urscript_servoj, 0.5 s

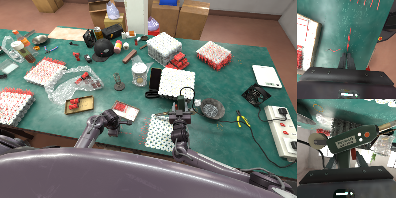R joints 19 23 -83 77 62 -23 25, 531 -84 894, 97 3 -23, -9 96 -26, 54. L joints -16 10 2 91 -36 -73 133, 341 254 762, 0 0 -100, -99 -13 0, 5. Torso joints 870. Base. Head 12 58. Camera 120 16 1567, 52 11 -85, 21 -98 0
servoj([0.3274, 0.4075, -1.4474, 1.3355, 1.0737, -0.3929, 0.4419]) # right
rq_move(129) # right
servoj([-0.2747, 0.1782, 0.0420, 1.5960, -0.6295, -1.2666, 2.3132]) # left
rq_move(243) # left
set_torso([0.870])
set_base([0.000, 0.000, 0.0000])
set_head([0.2096, 1.0110])

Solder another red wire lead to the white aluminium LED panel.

servoj([0.3281, 0.4086, -1.4480, 1.3395, 1.0756, -0.3940, 0.4371]) # right
rq_move(151) # right
servoj([-0.2714, 0.1780, -0.0184, 1.5991, -0.5834, -1.2687, 2.3268]) # left
rq_move(238) # left
set_base([0.000, 0.000, -0.0006])
set_head([0.2082, 1.0103])
